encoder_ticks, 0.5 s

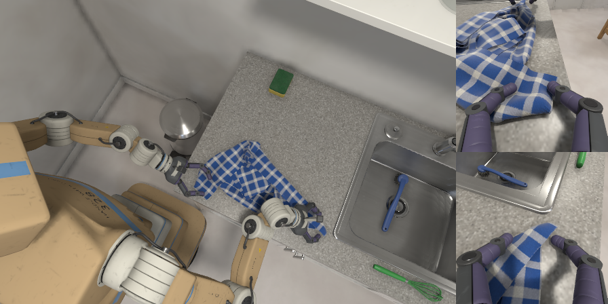R joints -7 42 -2 104 41 -84 132, 333 -641 924, 22 -68 -70, -95 -31 0, 56, tips 0 -36 146, 0 36 146. L joints 45 -8 -80 72 -29 -16 133, 289 -243 923, 3 -85 -53, -100 -4 -1, 44, tips 0 31 146, 0 -30 146. Torso joints 580. Camera 142 -389 1956, 27 12 -96, 43 -90 1
1968,2525,2027,3228,2517,1092,3550,56,0,-36,146,0,36,146,2560,1956,1135,2870,1715,1869,3559,44,0,31,146,0,-30,146,580

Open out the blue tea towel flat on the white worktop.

1966,2521,2031,3229,2516,1091,3548,20,0,-17,142,0,11,140,2559,1956,1135,2870,1711,1868,3562,0,0,5,140,0,2,138,580
